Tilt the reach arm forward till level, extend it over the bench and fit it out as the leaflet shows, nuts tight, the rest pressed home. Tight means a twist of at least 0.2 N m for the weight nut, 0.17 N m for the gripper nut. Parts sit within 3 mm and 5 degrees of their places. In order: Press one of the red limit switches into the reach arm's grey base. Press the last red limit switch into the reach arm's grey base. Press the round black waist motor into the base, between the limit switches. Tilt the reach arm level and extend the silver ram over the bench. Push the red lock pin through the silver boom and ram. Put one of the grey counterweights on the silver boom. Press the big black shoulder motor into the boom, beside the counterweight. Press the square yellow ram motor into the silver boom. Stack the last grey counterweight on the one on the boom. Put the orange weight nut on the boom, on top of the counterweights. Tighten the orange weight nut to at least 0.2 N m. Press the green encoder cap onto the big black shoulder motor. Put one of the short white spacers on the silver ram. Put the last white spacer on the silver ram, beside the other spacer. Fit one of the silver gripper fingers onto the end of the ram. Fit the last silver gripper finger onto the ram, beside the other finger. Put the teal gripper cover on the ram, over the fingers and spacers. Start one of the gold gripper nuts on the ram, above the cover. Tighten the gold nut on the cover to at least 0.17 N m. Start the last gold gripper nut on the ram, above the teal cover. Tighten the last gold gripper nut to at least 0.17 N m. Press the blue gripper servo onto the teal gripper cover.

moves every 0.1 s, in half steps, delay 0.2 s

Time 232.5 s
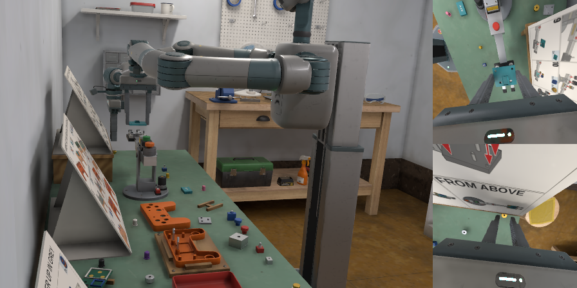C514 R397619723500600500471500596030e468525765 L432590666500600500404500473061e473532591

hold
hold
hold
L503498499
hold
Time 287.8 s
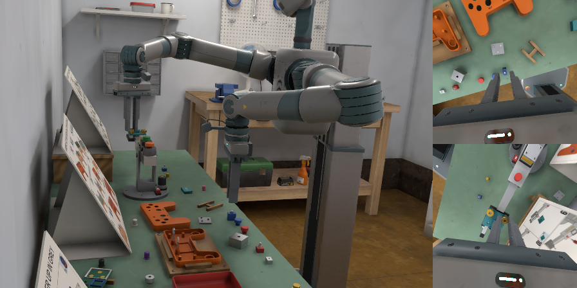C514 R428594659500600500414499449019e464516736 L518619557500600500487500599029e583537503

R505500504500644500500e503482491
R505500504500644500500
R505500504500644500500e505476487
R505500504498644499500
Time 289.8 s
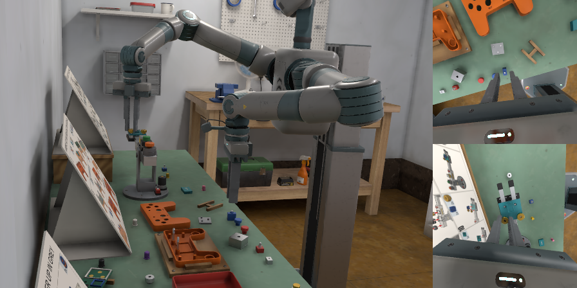C514 R428594659499600500600501491019e469496728 L518619557500600500487500599029e583537503

R504498501500452500510e495512502
R504498501500404500508
R504498501500366500500e486536516
R501498503501354498500
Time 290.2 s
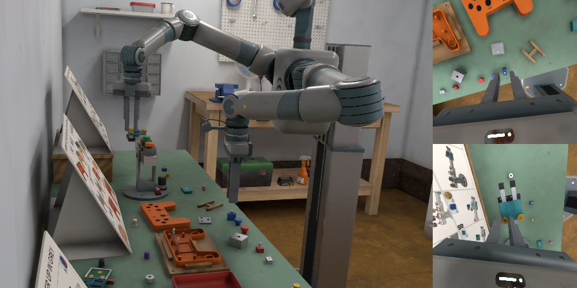C514 R428594659499600501600501504029e469496728 L518619557500600500487500599029e583537503

R501498503501350498500e487538513
R501498503501350498500
R501498503498350499500e490532511
R501498503500350500500
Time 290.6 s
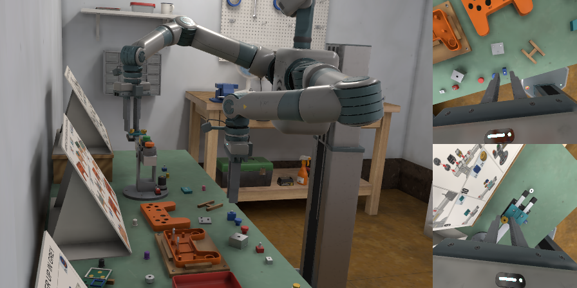C514 R428594659500600500564500577027e467502731 L518619557500600500487500599029e583537503

R501498503500350500500
R501498503500350500500e490536505
R501500503500350500500
R502498501500350500500e493528502
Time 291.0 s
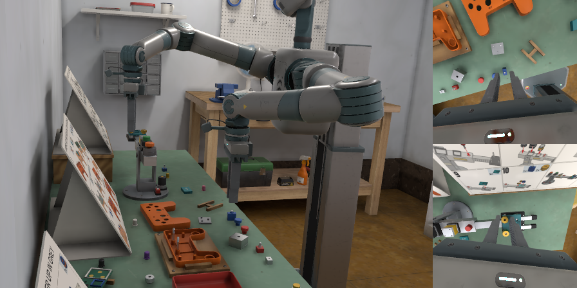C514 R428594659500600500481500598027e466507734 L518619557500600500487500599029e583537503

R504498501500350500500
R501498503500350500500e496522501
R501500503500352500500
R501498503499354502500
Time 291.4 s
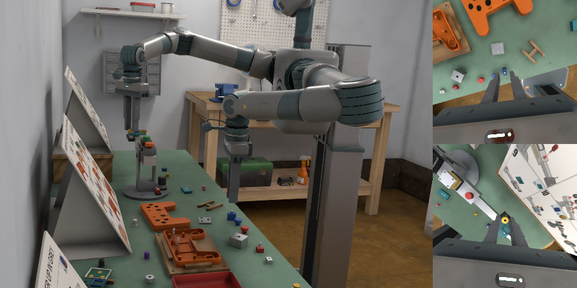C514 R428594659500600500413500549027e464512735 L518619557500600500487500599029e583537503

R501498503500356500500e496520499
R503498503500358500500
R501498503500358500500
R502498501500358500500e497518497
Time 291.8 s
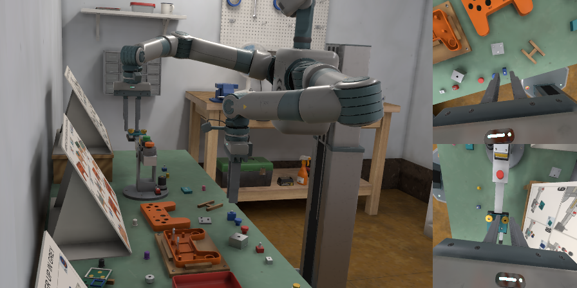C514 R428594659500600500406500466027e464516736 L518619557500600500487500599029e583537503

R502498501500356500500
R501498503499356502500e497516501
R503498503499356502500
R503498503500358500500e498514499
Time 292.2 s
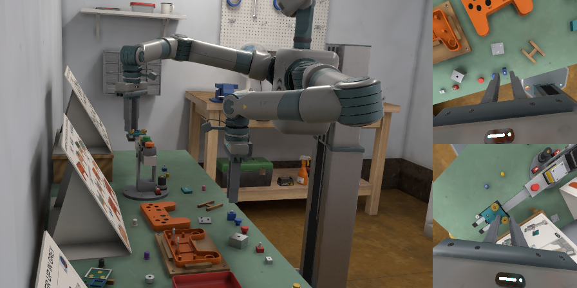C514 R428594659500600500462500408027e463519736 L518619557500600500487500599029e583537503

R502500501500358500500
R502498501500356500500e498512495
R502498501500378500500
R501498503500422500500
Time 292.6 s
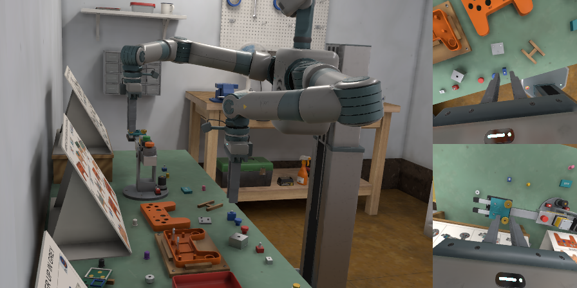C514 R428594659500600500542500409027e463521737 L518619557500600500487500599029e583537503

R501498503500464500500
hold
hold
hold
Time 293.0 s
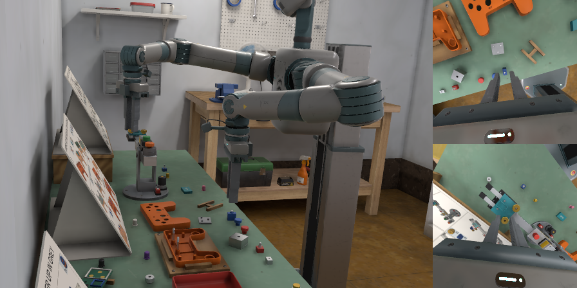C514 R428594659500600500577500437027e463523737 L518619557500600500487500599029e583537503

R503498503500546500473
R503498503500592500500e501492496
R503498503500628500500
R503498503500640500500e502486494
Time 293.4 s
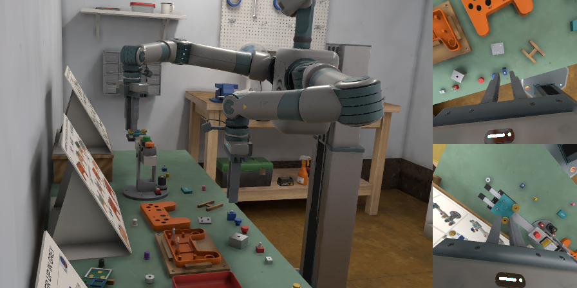C514 R428594659500600500569500428019e463523737 L518619557500600500487500599029e583537503

R503498503500642500500
R503498503499642502500e502484494
R503498503499642502500
R503498503500644500500e502486494
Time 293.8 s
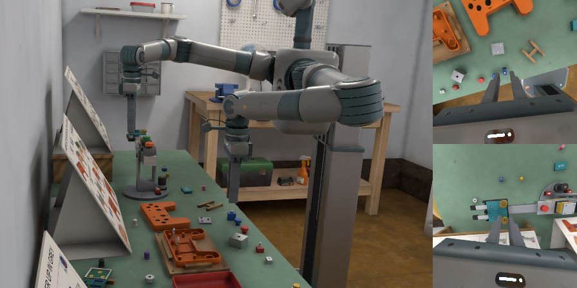C514 R428594659500600500496500400019e463520737 L518619557500600500487500599029e583537503

R503498503500644500500
R503498503500644500500e503484492
R503498503500642500500
R503498503500642500500e503482491
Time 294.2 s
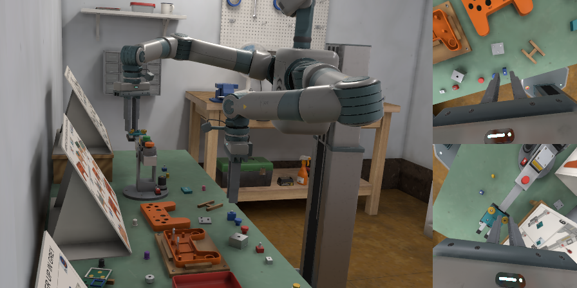C514 R428594659500600500423500436019e463518737 L518619557500600500487500599029e583537503

R503498503500644500500
R503498503500646500500e504478489
R503498503500650500500
R503498503500650500500e506476489
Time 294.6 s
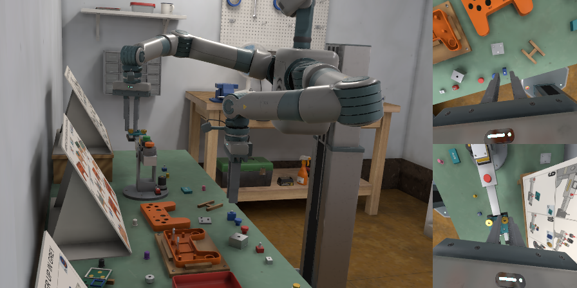C514 R428594659500600500401500514019e464515736 L518619557500600500487500599029e583537503

R503498503500650500500
R503498503500650500500e506476487
R505498504500650500500
R505498504500650500500e507472486
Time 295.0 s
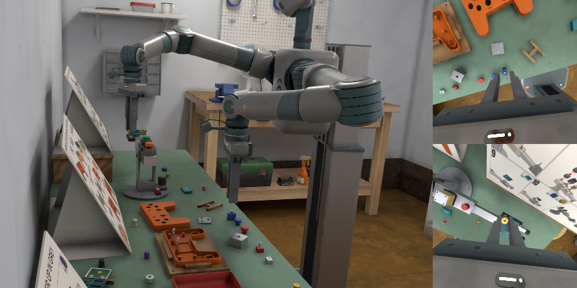C514 R427594659500600500447500585019e465511735 L518619557500600500487500599029e583537503

R505498504500650500500
R505498504500650500500e508470482
R503498503500650500500
R504498501498650499500e510470478
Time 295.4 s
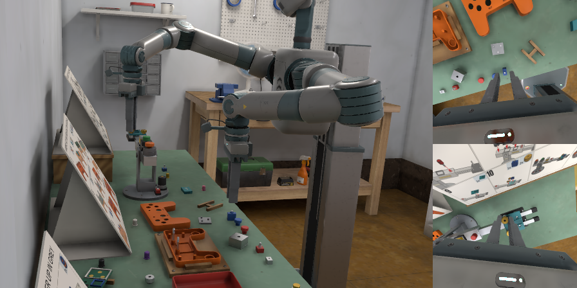C514 R427594659500600500531500595019e466506733 L518619557500600500487500599029e583537503

R504498501498650499500
R504498501500650500500e513466475
R504498501500630500500
R503498503500584500500
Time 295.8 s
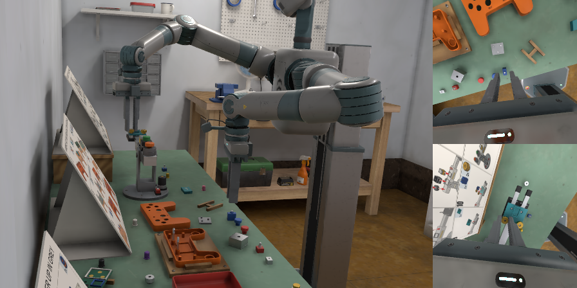C514 R428594659500600500593500537019e468501730 L518619557500600500487500599029e583537503

hold
hold
hold
hold
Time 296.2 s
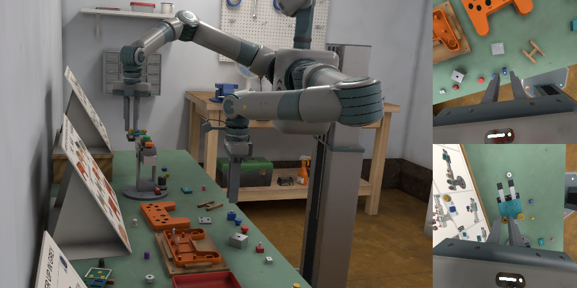C514 R428594659500600500600500491019e469497728 L518619557500600500487500599029e583537503

R504498501500452500510
R504498501500402500508e490526509
R502498501500366500500
R501498503500354500500e487536513
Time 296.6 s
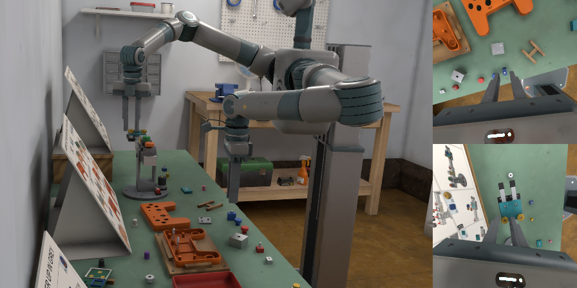C514 R428594659500600500600500504029e469497728 L518619557500600500487500599029e583537503

R501498503500352500500
R501500503500350500500e489536513
R501500503500350500500
R501498503500350500500e491532508
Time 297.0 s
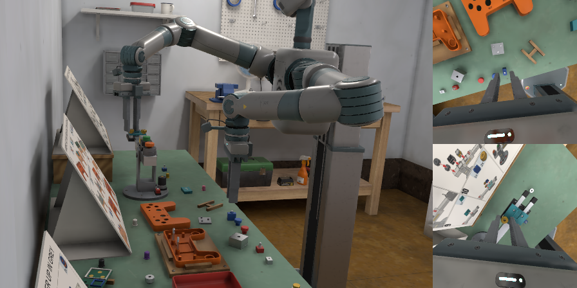C514 R428594659500600500564500577027e467502732 L518619557500600500487500599029e583537503

R501498503500350500500
R501498503500350500500e492532506
R503498503500350500500
R501498503500350500500e495524502
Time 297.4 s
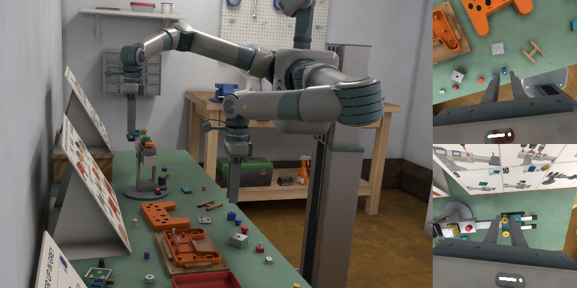C514 R428594659500600500482500598027e465508734 L518619557500600500487500599029e583537503

R502498501500350500500
R501498503500350500500
R503498503500352500500e495524502
R501498503499354502500
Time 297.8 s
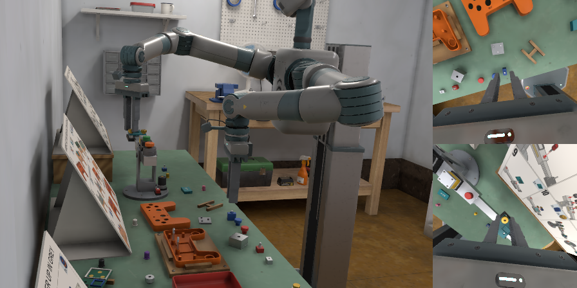C514 R428594659500600500413500549027e464512735 L518619557500600500487500599029e583537503

R503500503499356502500e496518501
R502500501500356500500
R502498501500356500500
R502498501500356500500e497518497
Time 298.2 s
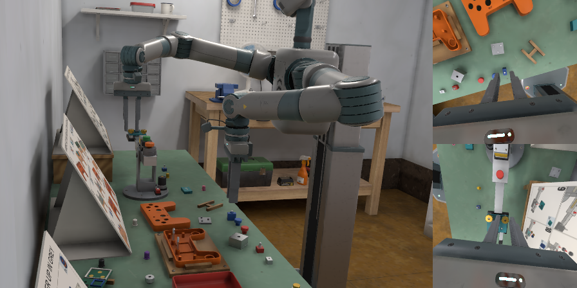C514 R428595659500600500406500467027e464516736 L518619557500600500487500599029e583537503

R501498503500358500500
R501498503499358502500
R503498503500358500500e498516499
R503498503500356500500
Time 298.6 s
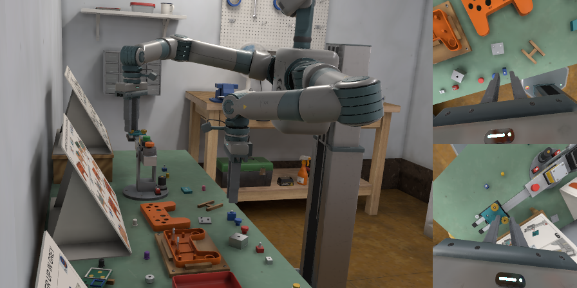C514 R428594659500600500462500408027e463519737 L518619557500600500487500599029e583537503

R502498501500356500500e499512497
R502498501500356500500
R501498503500378500500
R501498503500422500500
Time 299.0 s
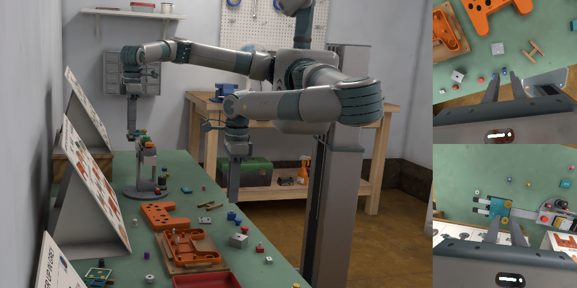C514 R428595659500600500543500410027e463522737 L518619557500600500487500599029e583537503

hold
hold
hold
hold
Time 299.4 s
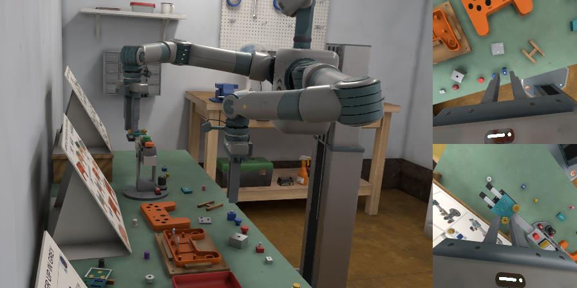C514 R428594659500600500578500437027e463523737 L518619557500600500487500599029e583537503

R503498503500546500473e501492496
R503498503500592500500
R501498503500628500500e502486494
R501498503499640502500
R501498503499642502500
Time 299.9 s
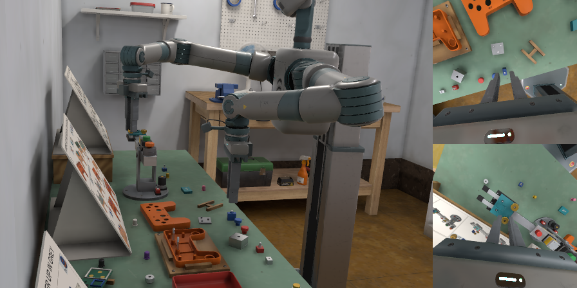C514 R428595659500600500563500422019e463522737 L518619557500600500487500599029e583537503

R501498503499642502500e502484494
R501498503500642500500
R501498503500644500500
R501498503500644500500e503484492
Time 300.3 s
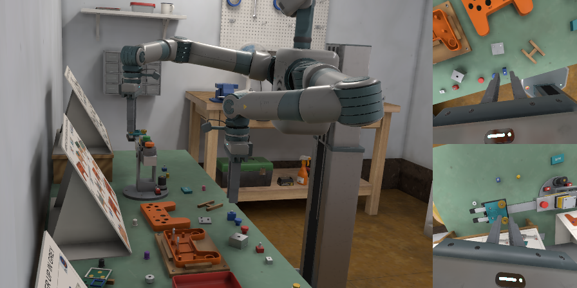C514 R428595659500600500486500401019e463520737 L518619557500600500487500599029e583537503

R503498503500644500500
R503498503500644500500
R503498503500644500500e503484492
R503498503500644500500
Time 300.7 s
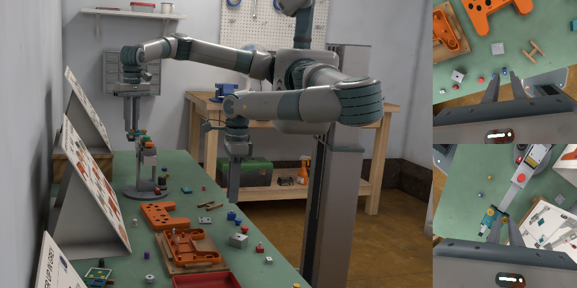C514 R428595659500600500417500444019e463517736 L518619557500600500487500599029e583537503

R503498503500646500500e505476491
R503498503500648500500
R503498503500650500500
R505498504500650500500e504478489
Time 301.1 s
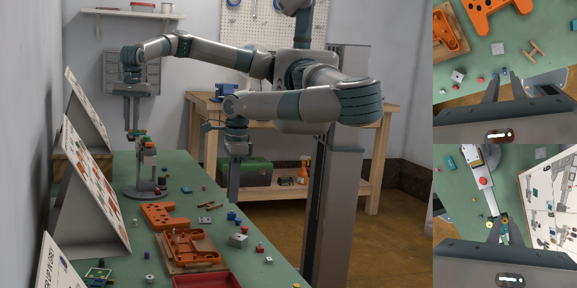C514 R428595659500600500403500524019e464514736 L518619557500600500487500599029e583537503

R505498504500650500500
R505498504500650500500e505474485
R505498504500650500500
R505498504501650498500e507472479
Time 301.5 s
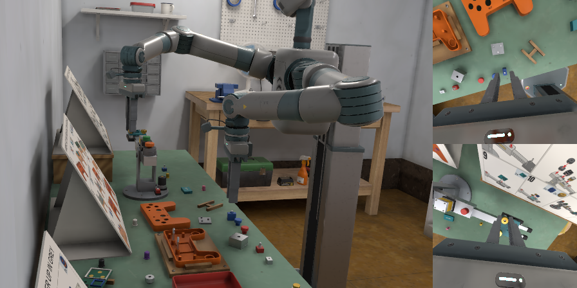C514 R427595659500600500456500590019e465510735 L518619557500600500487500599029e583537503

R505498504500650500500
R506498502500650500500
R506498502500650500500e509472480
R504498501498650499500
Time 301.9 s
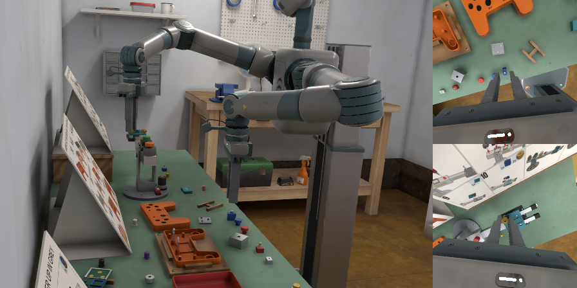C514 R427595659500600500541500591019e466505733 L518619557500600500487500599029e583537503

R504498501498650499500e511466474
R504498501500628500500
R504498501500582500500
R504498501500540500500
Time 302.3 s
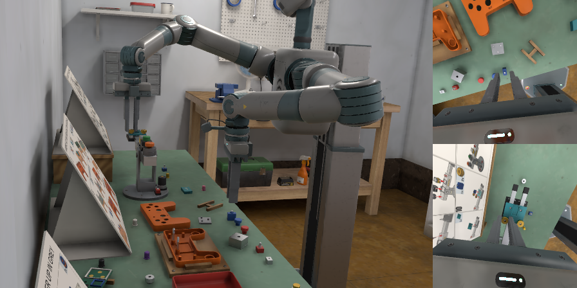C514 R428595659500600500596500527019e468500730 L518619557500600500487500599029e583537503

hold
hold
hold
R504498501500450500510
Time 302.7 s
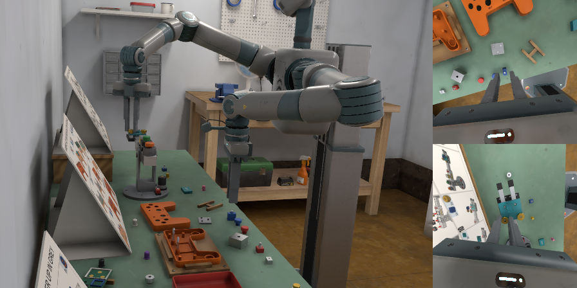C514 R428595659500600500600500490019e469497728 L518619557500600500487500599029e583537503

R504498501500402500508e490528511
R501498503500364500500
R501498504500354500500e489536515
R501498504500350500500
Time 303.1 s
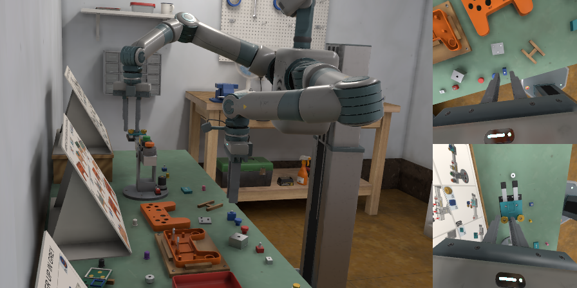C514 R428595659500600500599500513027e468499729 L518619557500600500487500599029e583537503

R501498503500350500500e490534511
R502498501500350500500
R501498503500350500500e491532508
R501500503500350500500
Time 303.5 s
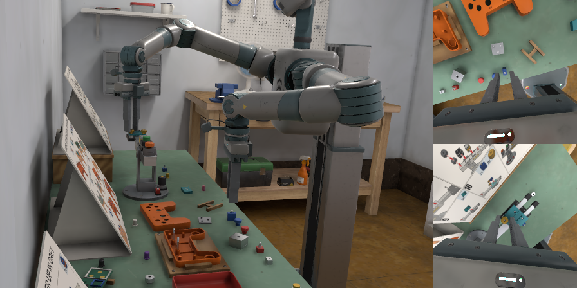C514 R428595659500600500555500584027e466505733 L518619557500600500487500599029e583537503

R501498503500350500500e492530504
R504498501500350500500
R501498503500350500500e494526500
R501498503500352500500
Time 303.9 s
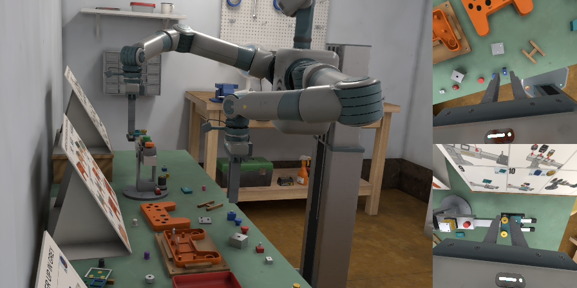C514 R428595659500600500471500596027e465510735 L518619557500600500487500599029e583537503

R501498503500354500500
R501498503499356502500e495524502
R501498503499356502500
R503500503499356502500e496516499
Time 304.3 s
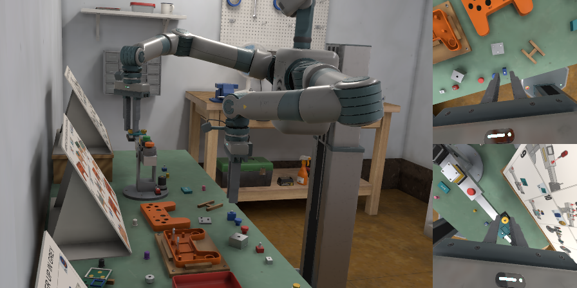C514 R428595659501600500408500540027e464514736 L518619557500600500487500599029e583537503

R504498501500356500500
R504498501500356500500
R502498501500356500500e497518497
R501498503499356502500
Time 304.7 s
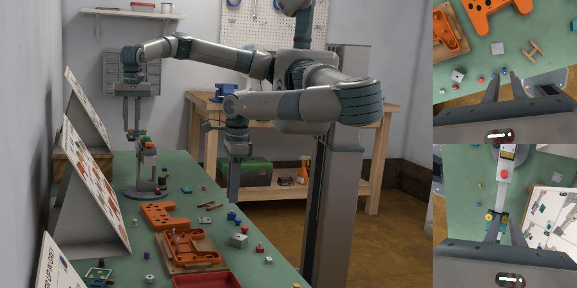C514 R428595659500600500409500458027e463517737 L518619557500600500487500599029e583537503

R501498503499358502500
R503498503500358500500e497516497
R501500503500358500500
R502498501500356500500e499512497
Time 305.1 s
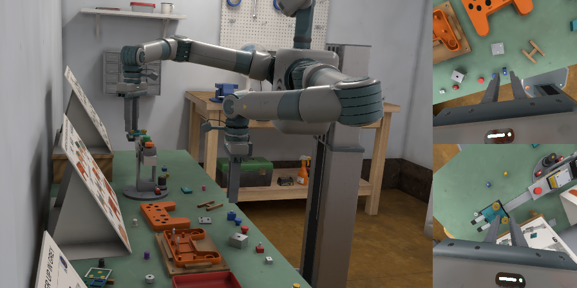C514 R428595659500600500471500404027e463520737 L518619557500600500487500599029e583537503

R502498501500356500500
R501498503500374500500
R501498503500416500500
hold
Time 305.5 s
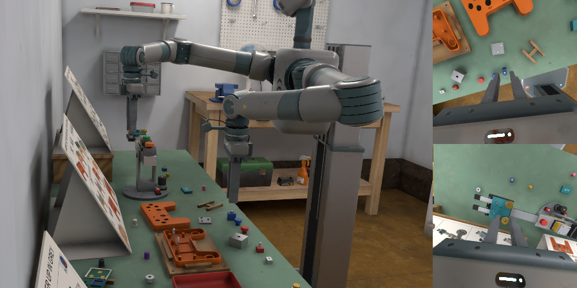C514 R428595659500600500551500414027e463522737 L518619557500600500487500599029e583537503

hold
hold
hold
R504498501500546500473e503490499
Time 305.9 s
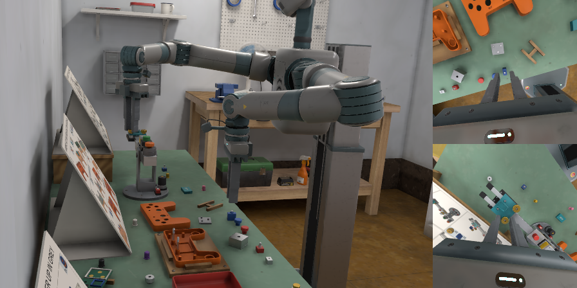C514 R428595659500600500579500438027e462524737 L518619557500600500487500599029e583537503

R501498503499594502500
R501498503499628502500
R501498503500640500500e502486494
R501498503500642500500
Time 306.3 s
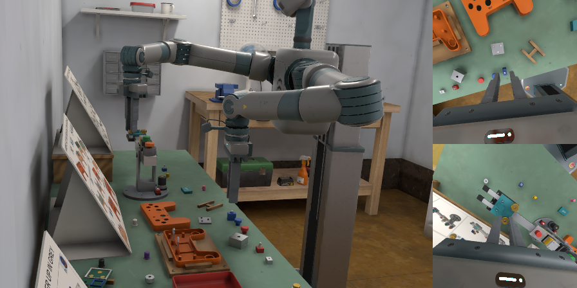C514 R428595659500600500564500423019e463523737 L518619557500600500487500599029e583537503

R501498503500644500500
R501498503500644500500e502486494
R501498503500644500500
R501498504500644500500
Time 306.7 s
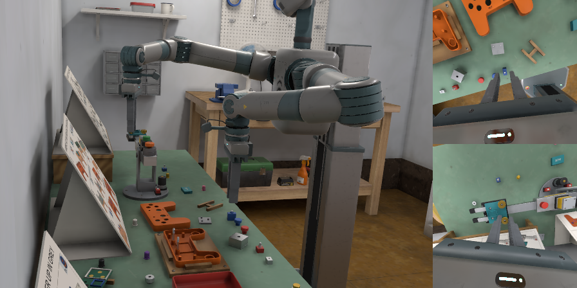C514 R428595659500600500487500401019e463521737 L518619557500600500487500599029e583537503

R501498504500644500500e503482492
R502498505500644500500
R502498505502644501500
R502498505502644501500e503482491
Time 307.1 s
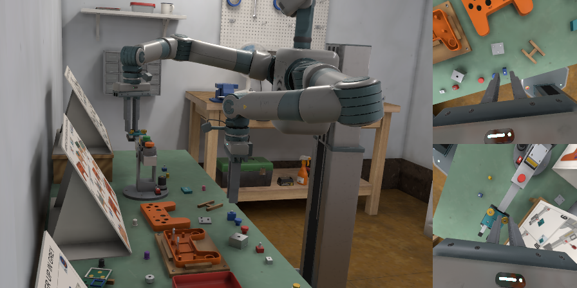C514 R428595659500600499418500443019e463518737 L518619557500600500487500599029e583537503

R502498505502642501500
R502498505500644500500e503480491
R502498505500646500500
R504498506500648500500e505476487
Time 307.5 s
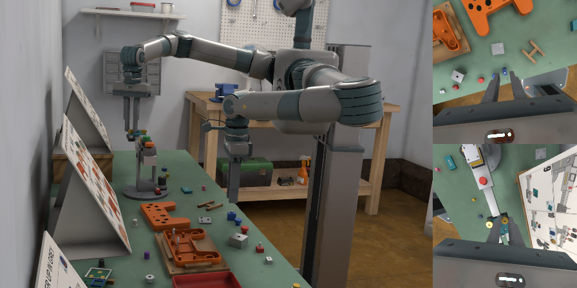C514 R428595659500600500403500523019e464515736 L518619557500600500487500599029e583537503

R504498506501650498500
R505498504501650498500e506474483
R505498504501652498500
R505498504500652500500
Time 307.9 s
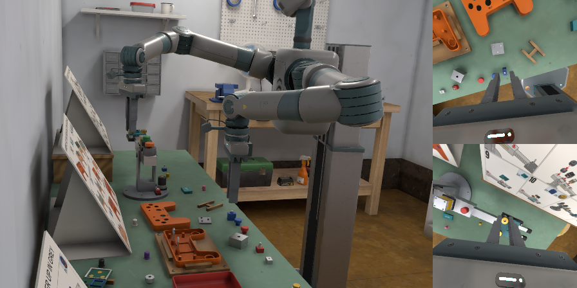C514 R427595659499600500454500589019e465511735 L518619557500600500487500599029e583537503

R505498504500650500500e508472484
R505498504500650500500
R505498504500650500500e509470480
R505498504500652500500
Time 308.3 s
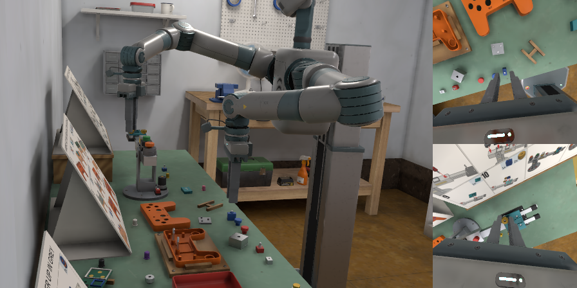C514 R427595659500600500539500592019e466506733 L518619557500600500487500599029e583537503

R504498501500652500500e511468474
R504498501500632500500
R504498501500586500500
R504498501500542500500
